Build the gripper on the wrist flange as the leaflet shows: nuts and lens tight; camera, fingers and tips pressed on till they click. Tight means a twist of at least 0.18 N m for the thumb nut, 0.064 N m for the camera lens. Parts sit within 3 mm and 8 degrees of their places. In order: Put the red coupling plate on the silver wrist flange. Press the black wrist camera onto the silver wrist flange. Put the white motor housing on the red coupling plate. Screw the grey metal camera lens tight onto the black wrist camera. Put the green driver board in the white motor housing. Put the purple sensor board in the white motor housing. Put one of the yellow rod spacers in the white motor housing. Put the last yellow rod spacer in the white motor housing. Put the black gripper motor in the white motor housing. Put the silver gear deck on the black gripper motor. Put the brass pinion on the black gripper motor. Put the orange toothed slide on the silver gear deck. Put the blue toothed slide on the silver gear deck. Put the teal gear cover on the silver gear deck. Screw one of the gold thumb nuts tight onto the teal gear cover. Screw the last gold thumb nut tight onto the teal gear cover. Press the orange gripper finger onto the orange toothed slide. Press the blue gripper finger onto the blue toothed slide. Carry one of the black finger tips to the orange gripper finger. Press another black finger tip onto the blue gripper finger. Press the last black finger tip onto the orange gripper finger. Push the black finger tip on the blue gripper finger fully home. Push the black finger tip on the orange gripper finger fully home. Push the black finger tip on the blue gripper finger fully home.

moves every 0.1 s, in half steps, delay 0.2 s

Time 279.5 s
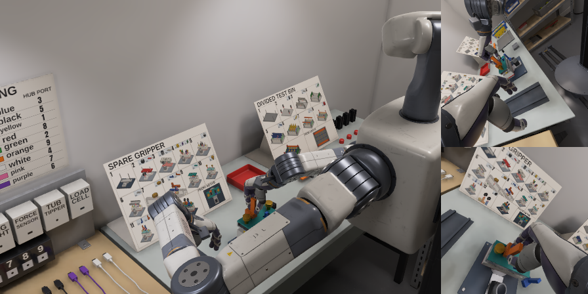C530 R529728556493600497436498577006t515530624i516557625m506545562r490543556l478542551e619694581 L492722497500600500434500425067t515494624i524412626m507412626r490460566l478461559e496661405

hold
R500506500
R500512500
R500514500
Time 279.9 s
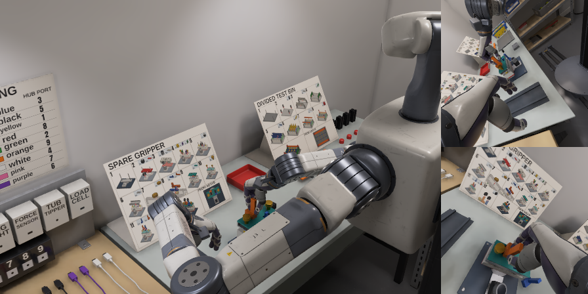C530 R529729556493600497436498577006t515531624i516557625m506545562r490543556l478542551e619694581 L492722497500600500434500425067t515494624i524412626m507412626r490460566l478461559e496661405

R500514500
R500514500
R500518498
R500520498
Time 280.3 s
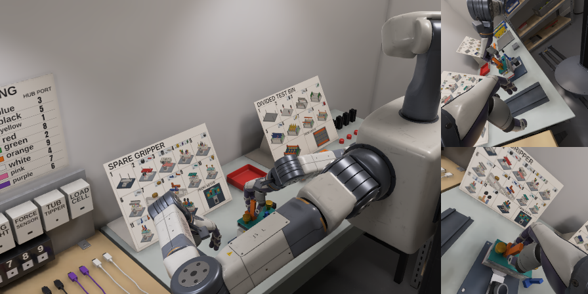C530 R529730556492600497436497577006t515530624i516557625m506545562r490543556l478542551e620694580 L492722497500600500434500425067t515494624i524412626m507412626r490460566l478461559e496661405

R500524498
R500524498
hold
R502518498
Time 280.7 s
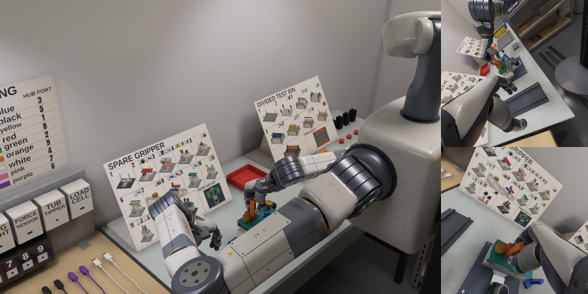C530 R528731556491600497436496577006t515530624i516557625m506545562r490543556l478542551e620695580 L492722497500600500434500425067t515494624i524412626m507412626r490460566l478461559e496661405

R502512498
R502506498498500496500
R502500498
R502496498
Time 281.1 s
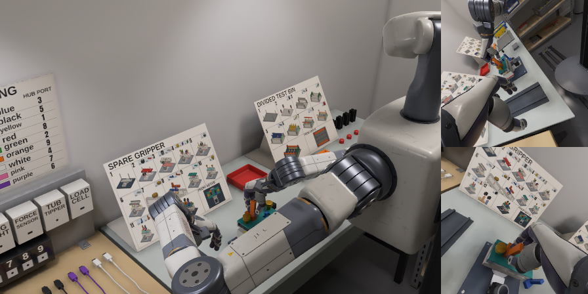C530 R528731556491600497436496577006t515530624i516557625m506545562r490543556l478542551e620695580 L492722497500600500434500425067t515494624i524412626m507412626r490460566l478461559e496661405

R502494500
R500492500
hold
R500494498
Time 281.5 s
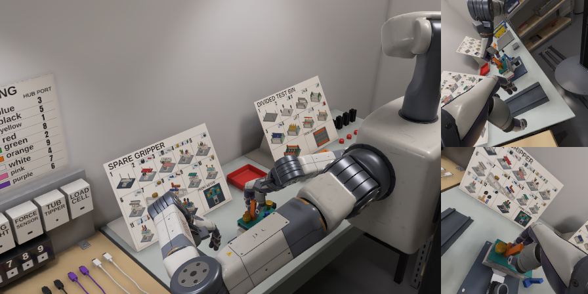C530 R529730556493600497436498577006t515530624i516557625m506545562r490543556l478542551e620695580 L492722497500600500434500425067t515494624i524412626m507412626r490460566l478461559e496661405

hold
hold
R502498498t501511497i502488496e498494504
R502500498t500499500i500499500
Rt500498500i500502500
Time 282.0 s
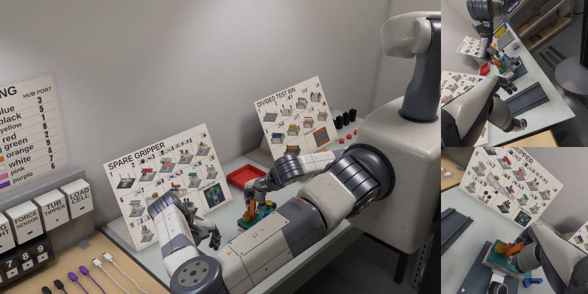C530 R528730556493600497436498577006t515530624i516557625m506545562r490543556l478542551e620694580 L492722498500600500434500425067t515494624i524412626m507412626r490460566l478461559e496661405

R502496500t500496500i499504500
R500480500t500492500i499511499m500500502r500499502l500499501
R500462500i499512499m500499507r500498504l500499504
R500442500t501497500i500508500m500499505r500499503l500499503
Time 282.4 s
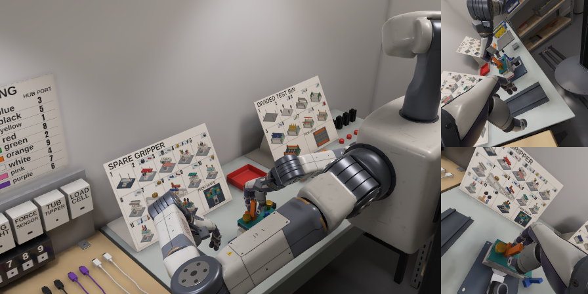C530 R529730556493600497436498577011t515527624i515561625m506545562r490543556l478542551e620694581 L492722497500600500434500425067t515494624i524412626m507412626r490460566l478461559e496661405

R502434502500502500500m500499507r500499506l501499505
R510438508500508500500m500500506l500500503
R522458515500516498500i500499500r500499505l500500503e494488510
R541492531500532498500r500500502l500500502e516502507
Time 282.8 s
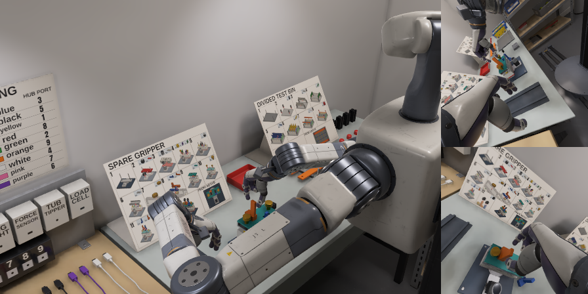C530 R529719556492600497437498578020t515522624i515571625m506543570r490541562l478540556e618692582 L492722497500600500434500425067t515494624i524412626m507412626r490460566l478461559e496661405

R560524548500548498500r500500502e536518501
R582556563498564498500m500500501e558534492
R594572571498574498500e568538488
R596582571498574498500l501499501e573538482
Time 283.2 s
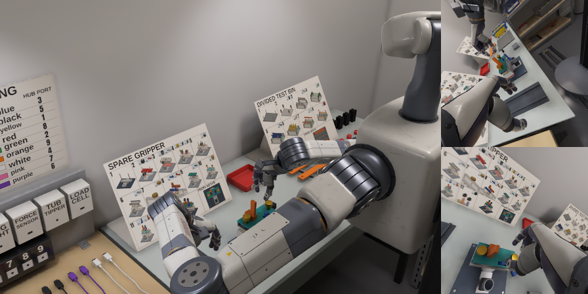C530 R537718562493600498456498590020t515523624i515571625m506544573r490540565l478540558e620692583 L492722497500600500434500425067t515494624i524412626m507412626r490460566l478461559e496661405

R590586567500570498500e567534480
R570572554500556498500
R551556538500540498500
R525530519500520498500
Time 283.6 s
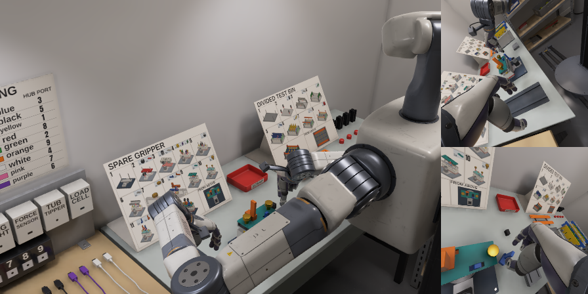C530 R555734575493600500502500600019t515523624i515571625m506544574r490540566l479539559e633699580 L492722497500600500434500425067t515494624i524412626m507412626r490460566l478461559e496661405

R510516506
R500504502
hold
hold
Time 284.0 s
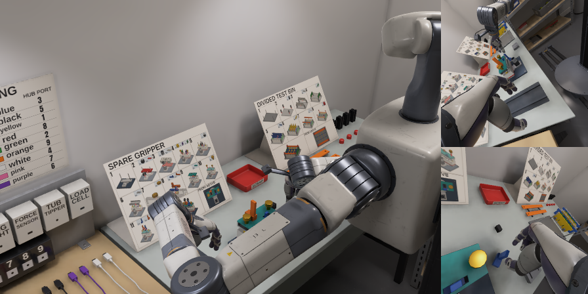C530 R560739579494600501515500599019t515523624i515571625m506544574r490540566l479539559e638701578 L492722497500600500434500425067t515494624i524412626m507412626r490460566l478461559e496661405

R500500500
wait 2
R500514500
R500530500
R500550498
R500560498
